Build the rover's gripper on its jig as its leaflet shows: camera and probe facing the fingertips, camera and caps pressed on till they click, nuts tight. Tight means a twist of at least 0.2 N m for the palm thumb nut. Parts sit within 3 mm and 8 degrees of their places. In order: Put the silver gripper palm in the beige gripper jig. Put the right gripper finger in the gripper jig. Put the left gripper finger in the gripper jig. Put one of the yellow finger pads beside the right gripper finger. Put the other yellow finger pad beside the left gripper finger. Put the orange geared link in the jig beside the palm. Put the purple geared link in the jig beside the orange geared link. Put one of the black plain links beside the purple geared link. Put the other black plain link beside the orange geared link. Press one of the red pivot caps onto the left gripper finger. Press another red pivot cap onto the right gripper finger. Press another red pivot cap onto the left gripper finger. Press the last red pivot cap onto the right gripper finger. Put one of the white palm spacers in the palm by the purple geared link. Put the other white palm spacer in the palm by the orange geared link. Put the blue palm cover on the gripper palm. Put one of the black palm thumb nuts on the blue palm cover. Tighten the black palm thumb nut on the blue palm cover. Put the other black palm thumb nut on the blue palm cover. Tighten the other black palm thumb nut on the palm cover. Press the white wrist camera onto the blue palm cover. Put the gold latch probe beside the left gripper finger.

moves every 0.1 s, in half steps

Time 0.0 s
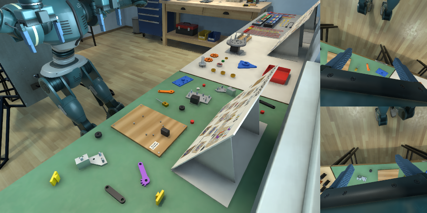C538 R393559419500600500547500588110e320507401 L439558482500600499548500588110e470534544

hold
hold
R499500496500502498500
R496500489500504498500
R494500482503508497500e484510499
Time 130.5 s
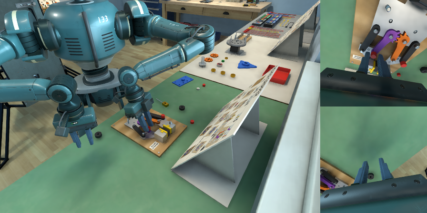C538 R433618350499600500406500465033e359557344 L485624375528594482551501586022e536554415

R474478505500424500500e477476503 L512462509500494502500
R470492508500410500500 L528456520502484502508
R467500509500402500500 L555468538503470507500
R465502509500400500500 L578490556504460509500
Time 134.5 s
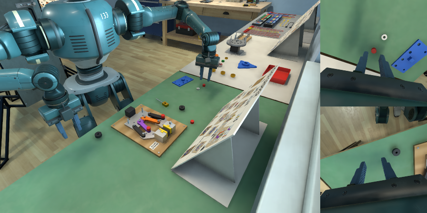C538 R419616361500600500568500574041e347550341 L558625465501600500412501547030e527550532

L498534498
L500544498
L500536500
L500522500
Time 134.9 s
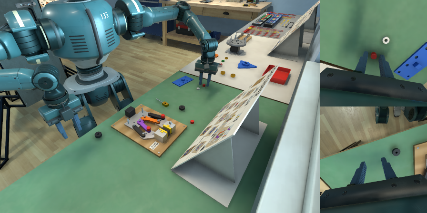C538 R419616361500600500568500574041e347550341 L558632465501600500412501547030e529551530

L500510500
L500504500
L500502500
L500500500500500500470
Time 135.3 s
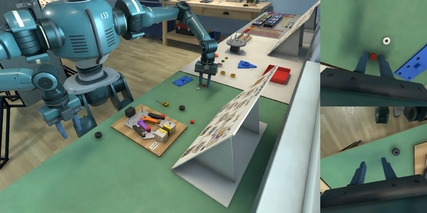C538 R419616361500600500568500574041e347550341 L558633465501600500412501547030e529551529

L500500500
hold
hold
hold
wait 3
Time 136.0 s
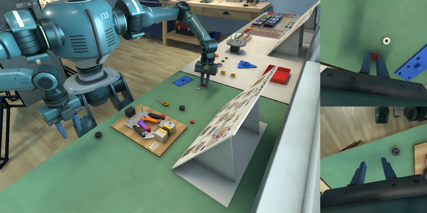C538 R419616361500600500568500574041e347550341 L558633465501600500412501547015e529551529

L500490500
L498476498
L492454490
L484438480
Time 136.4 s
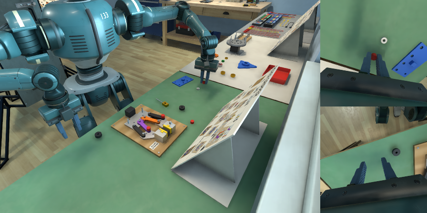C538 R419616361500600500568500574041e347550341 L557626463501600500412501547015e528550530

L466444458
L448464436
L434484416
L426494406
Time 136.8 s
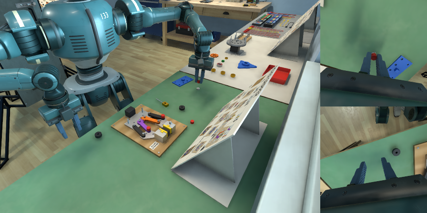C538 R419616361500600500568500574041e347550341 L545619449501600500412501547015e532551524

L422500404
L421500403e542504407
L421500401e538500398
L423500402e531502386
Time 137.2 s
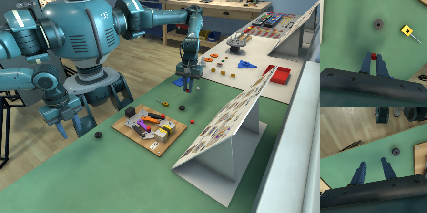C538 R419616361500600500568500574041e347550341 L528619428501600500412501547015e541552504

L423500402e521508382
L421500401e512506378
L421500401498500502500
L422500404
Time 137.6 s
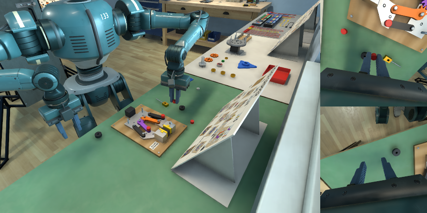C538 R419616361500600500568500574041e347550341 L510619407500600500412501547015e544553477

L424498404
L427500411
L442502426
L458506446
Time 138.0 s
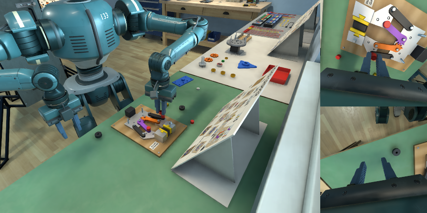C538 R419616361500600500568500574041e347550341 L496619389500600500412500547015e538555454

L478512471
L490516488
L498512498
hold
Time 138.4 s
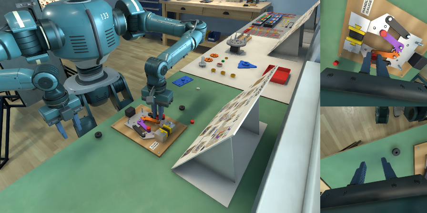C538 R419616361500600500568500574041e347550341 L494622387500600499412500547015e536557449

L500500500
L500500500
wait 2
L500502500
L500508500
L502512500500502500500
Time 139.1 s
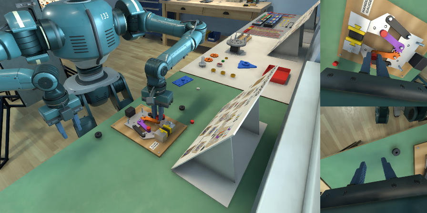C538 R419616361500600500568500574041e347550341 L494623387500600499412500547015e536558449

L502510500
L500510500
L500510500
L500510500
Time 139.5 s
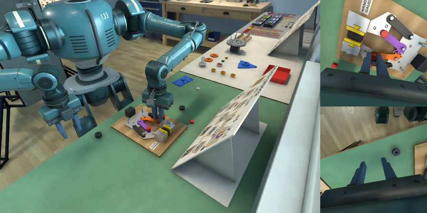C538 R419616361500600500568500574041e347550341 L494625387500600499412501548015e536559449

L500510500
L500510500
L500510500
L500512500
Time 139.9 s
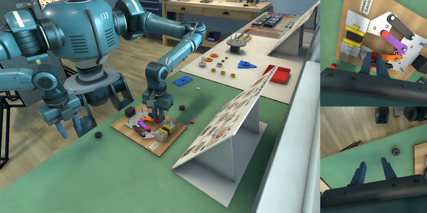C538 R419616361500600500568500574041e347550341 L494626387500600499412501548015e535559449

hold
hold
L500506500500500500515
R500500500 L500500500500500500507
R500494500
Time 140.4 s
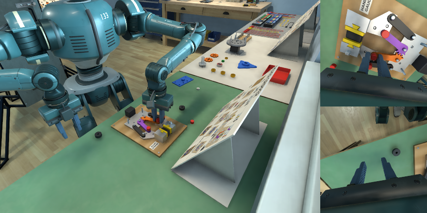C538 R419616361500600500568500574041e347550341 L494627387500600499412501548023e535560449

R500486500 L500496500
R500474500 L502486500
R500466500 L504474501500498500500
R500470500 L516460501500492500500
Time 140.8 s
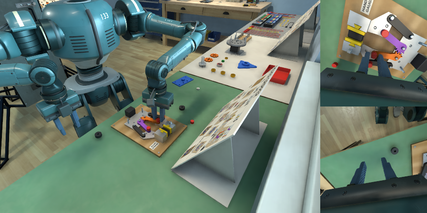C538 R419611361500600500568500574041e347549341 L494624387500600499412501547022e536558450

R500480502 L536454504500484500508e512472521
L568468506500472500500e518476539
R500498500 L596488510500460500500e520486549
L612498512500452500500
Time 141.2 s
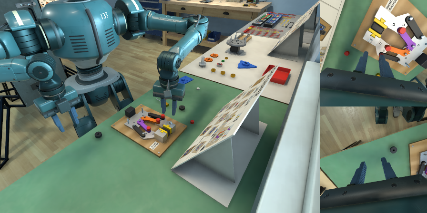C538 R419608361500600500568500574041e347548341 L508617388500600499404501529030e539554457

L614502510500452500500
L594516510500460500500
L568530508500472500500
L538532504500484498500
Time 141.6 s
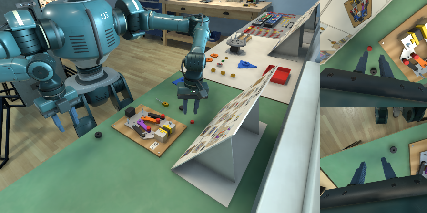C538 R419608361500600500568500574041e347548341 L528620390500600499400500500030e541555464

L514526501
L502514500500498500500
hold
hold
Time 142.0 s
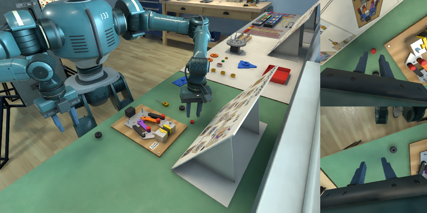C538 R419608361500600500568500574041e347548341 L530624390500600499400500497030e541556464

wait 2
L500506500
L500516500
L500534500
L500544500
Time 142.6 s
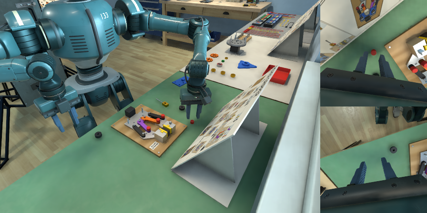C538 R419608361500600500568500574041e347548341 L530627390500600499400500497030e541558464

L500536500
L500522500
L500510500
L500504500
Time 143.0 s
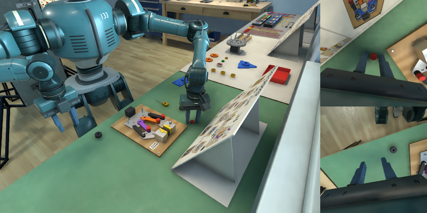C538 R419608361500600500568500574041e347548341 L530633390500600499400500497030e541561463

hold
L500500500500502498470
hold
L500500500500500500500
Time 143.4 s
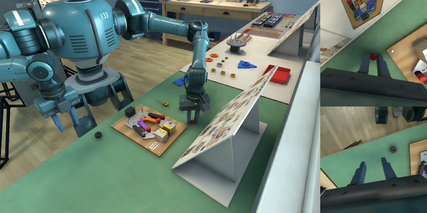C538 R419608361500600500568500574041e347548341 L530633390501600499400501498016e541561463

hold
hold
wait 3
L500490500
L498478500
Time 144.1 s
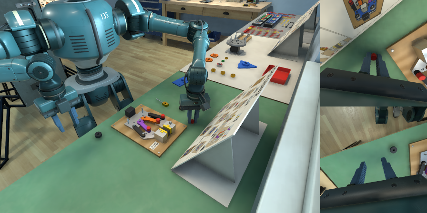C538 R419608361500600500568500574041e347548341 L530632390501600499400501497015e541560463

L491454496
L480436490
L455432480
L431444469
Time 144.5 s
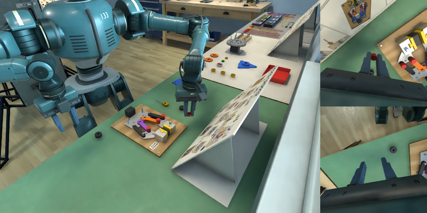C538 R419608361500600500568500574041e347548341 L523619387501600499400501497015e541556462

L409466458
L396488453e471492424
L390498452
L390500452
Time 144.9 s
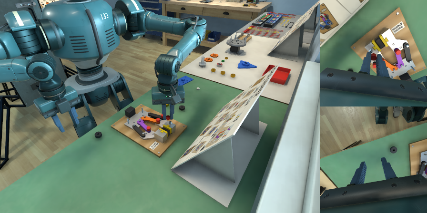C538 R419608361500600500568500574041e347548341 L501616378501600499400501497015e535554447

L396500453
L403504457
L426516466
L448528477
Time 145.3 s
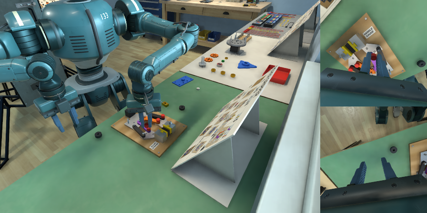C538 R419608361500600500568500574041e347548341 L482618369501600500400500497015e525556433

L474530488
L491522496
L498512500
hold
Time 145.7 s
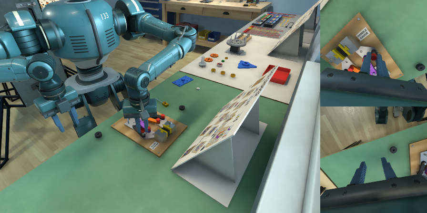C538 R419608361500600500568500574041e347548341 L480622368500600499400500497015e523558430

L500500500
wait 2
L500502500
L500506500
L500510500
L500510500
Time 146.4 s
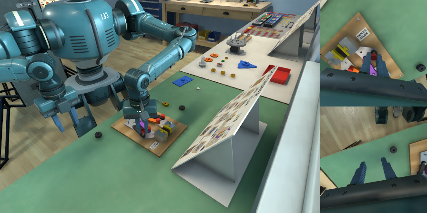C538 R419608361500600500568500574041e347548341 L480623368500600499400500497015e522559430

L500510500
L500512500
L500512500
L500510500
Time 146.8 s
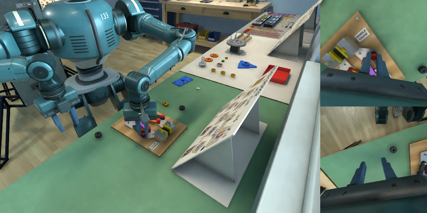C538 R419608361500600500568500574041e347548341 L480626368500600499400500497015e522560430

L500508500
L500512500
L500514500
hold
